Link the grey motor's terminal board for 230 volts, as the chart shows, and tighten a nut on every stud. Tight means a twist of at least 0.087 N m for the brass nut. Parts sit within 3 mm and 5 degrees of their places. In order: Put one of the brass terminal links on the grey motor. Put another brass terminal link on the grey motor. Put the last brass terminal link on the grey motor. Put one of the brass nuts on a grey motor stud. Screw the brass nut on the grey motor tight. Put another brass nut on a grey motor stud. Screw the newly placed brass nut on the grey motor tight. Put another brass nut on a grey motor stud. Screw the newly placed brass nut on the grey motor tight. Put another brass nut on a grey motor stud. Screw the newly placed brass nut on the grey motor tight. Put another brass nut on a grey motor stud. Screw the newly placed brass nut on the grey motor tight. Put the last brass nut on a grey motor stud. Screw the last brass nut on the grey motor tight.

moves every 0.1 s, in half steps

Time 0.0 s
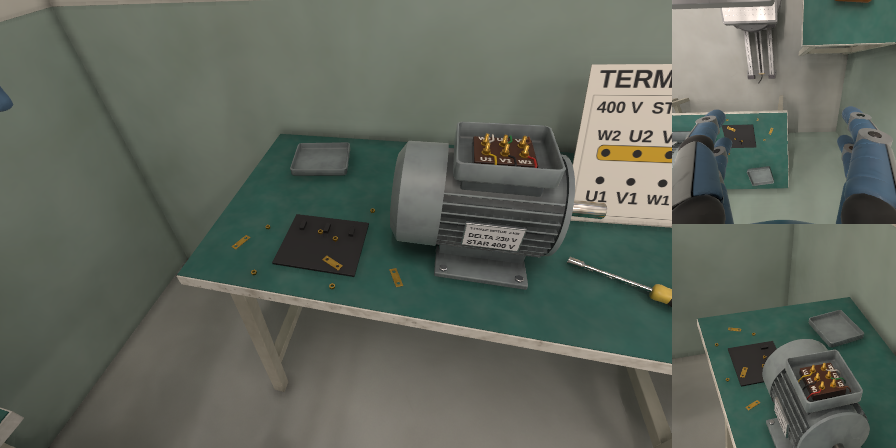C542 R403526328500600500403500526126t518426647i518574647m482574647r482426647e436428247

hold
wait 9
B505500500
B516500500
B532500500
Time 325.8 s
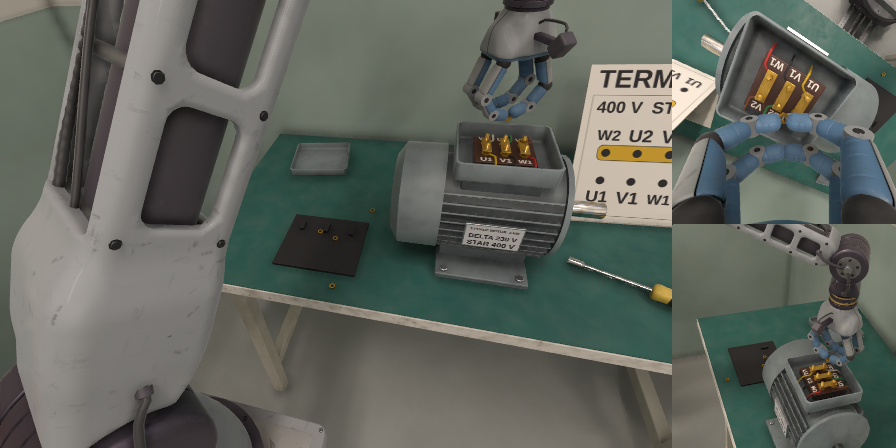C542 R560567382501600500404501473004t518490630i518510631m482506630r482493630e494485317

R508518502500502500500
R504514500
R503510499
hold
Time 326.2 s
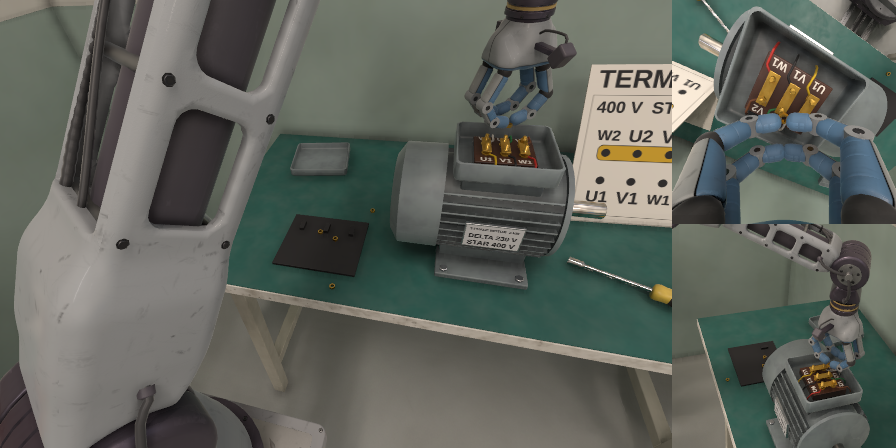C542 R561570383500600500403501474004t518490630i518510631m482506630r482493630e495486318

hold
hold
R502504501
R503510504
R503512504
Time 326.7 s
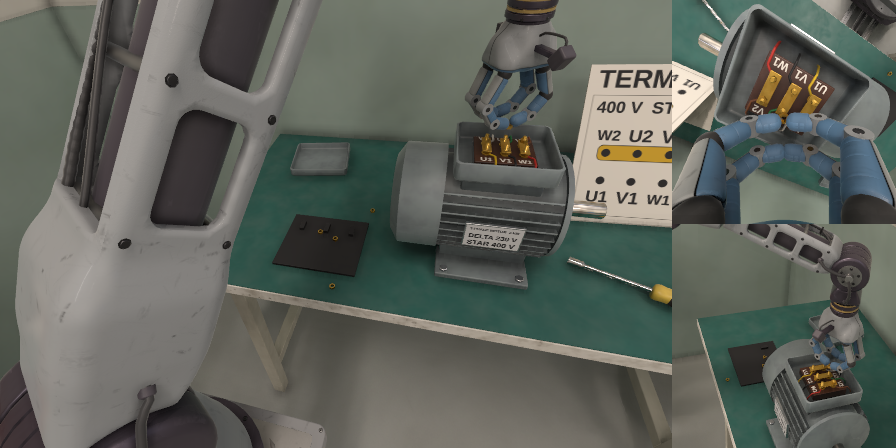C542 R562571383501600500403501474004t518490630i518510631m482506630r482493630e496486318

R501512503
R500510500
R500508500
hold
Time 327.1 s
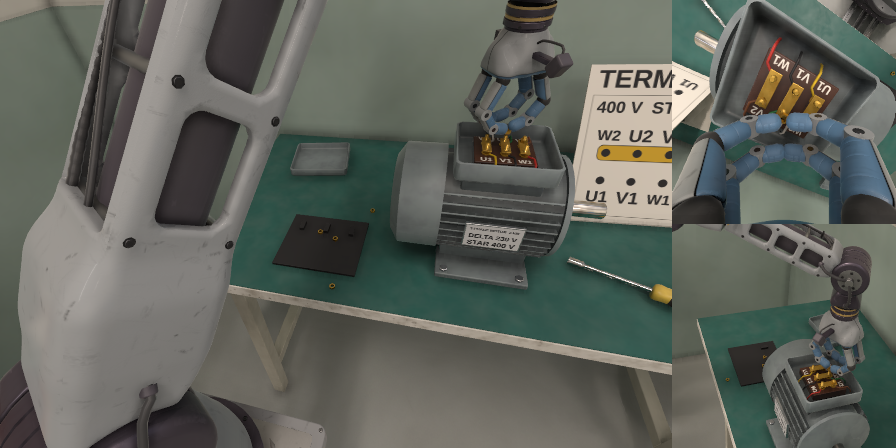C542 R562573383500600500403501474004t518490630i518510631m482506630r482493630e496487319

hold
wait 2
R500502500
Rt500503499i500493496
R499502502
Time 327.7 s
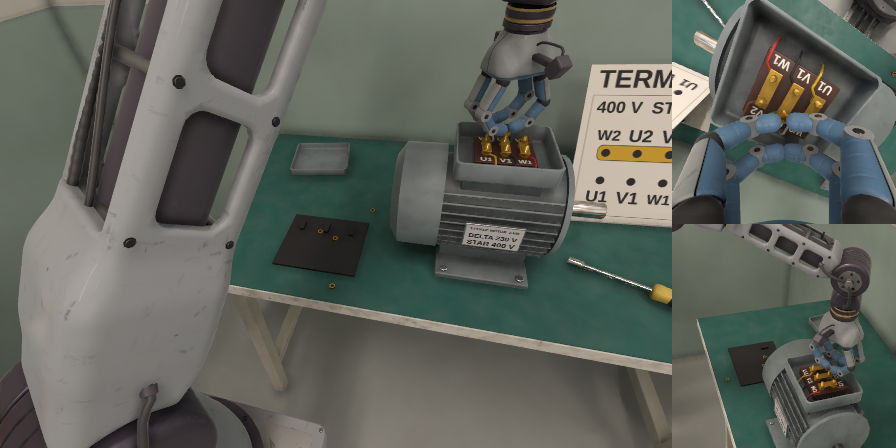C542 R562574383501600500403501474004t518490631i518510631m482506630r482493630e496487319

R499502502
R500502500
R501502498
R500502500
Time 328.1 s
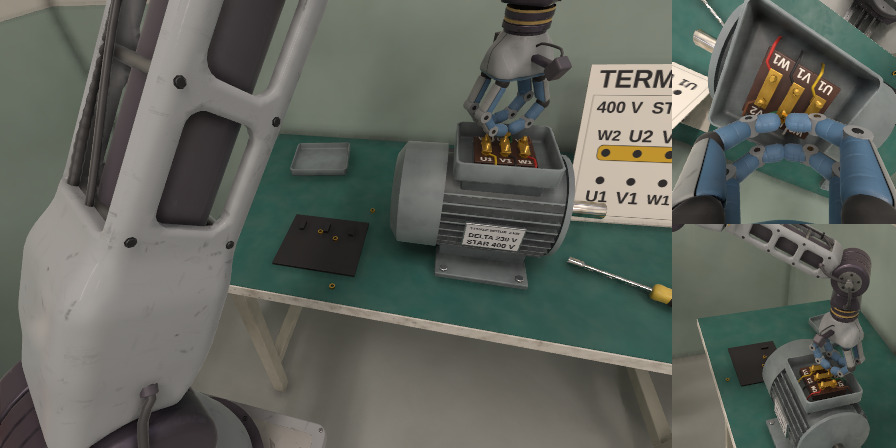C542 R562574383501600500403501474004t518489632i518509630m482506630r482493630e496487319

R500502500t500504497i500495498
R500502500
R500502500
hold
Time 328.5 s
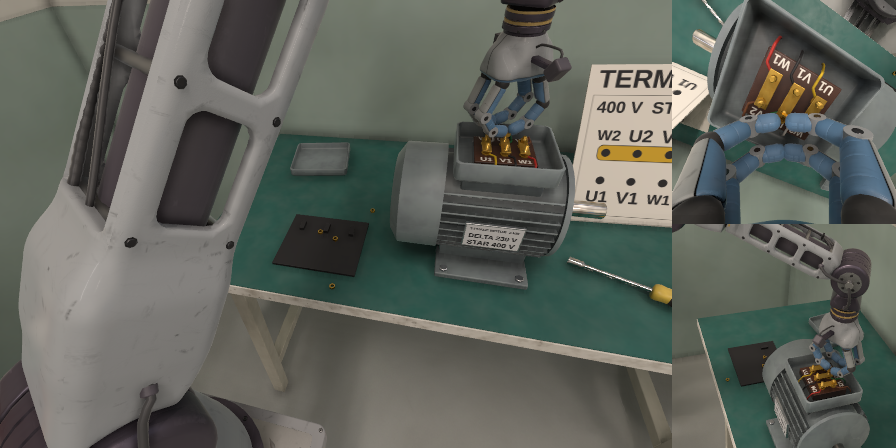C542 R562574383501600500403501474004t518489632i518509630m482506630r482493630e496487319

R499504502
hold
R500504500
R500500500
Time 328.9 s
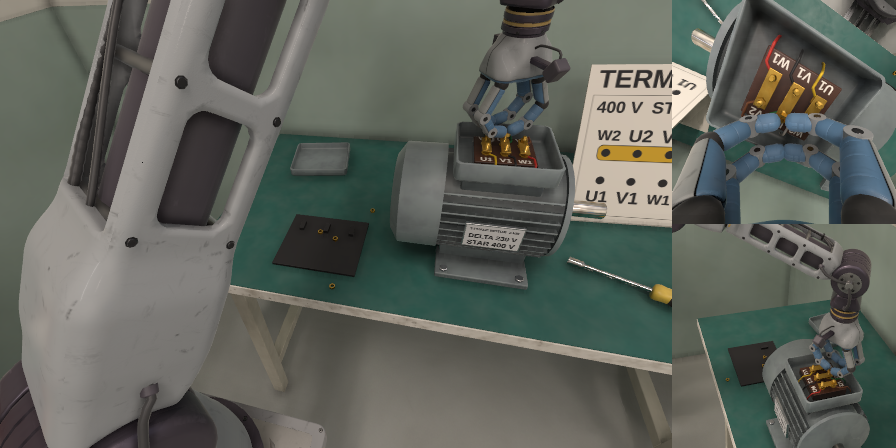C542 R562575383501600500403501474004t518489632i518509630m482506630r482493630e496487319

hold
hold
hold
hold
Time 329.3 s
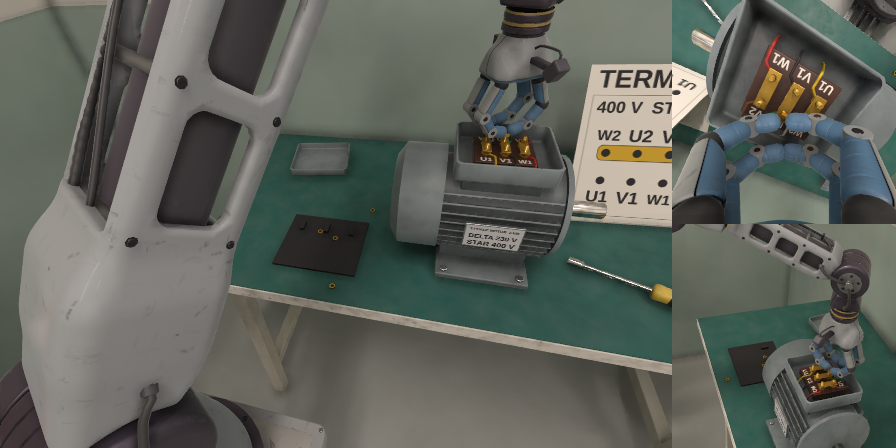C542 R562575383501600500403501474004t518489631i518510631m482506630r482493630e496487319

hold
Rt500502498i500498499m500498499r500502499
Rt500500501i500499500m500499500r500501500
Rt500499500i500501500m500501500r500499500
hold
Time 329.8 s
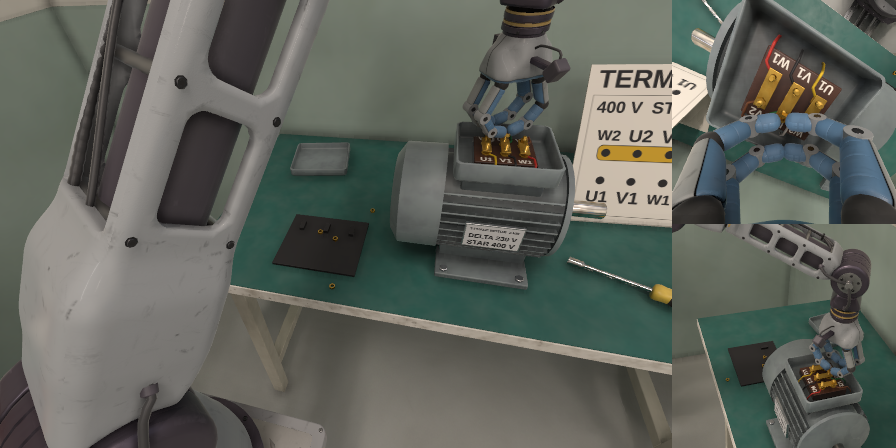C542 R562575383501600500403501474005t518489632i518510631m482506630r482493630e496487319

Rt500498500i500502500m500501500r500499500
Rt500498500i500502500m500505500r500497500
Rt500499499r500497500
Rt500500499r500497500
